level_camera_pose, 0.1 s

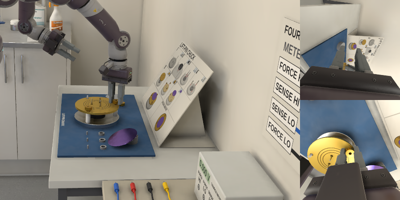R -79 556 1461, 1 100 1, 96 0 -30, 23. L -276 481 1757, 89 45 -8, 45 -89 -3, 30. Base. Camera 642, 3 35 94, 100 -8 0
R480639615501600501596500470023 L431620689589545492545411497030 B500500500

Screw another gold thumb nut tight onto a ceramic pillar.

R480639615500600501567500426000
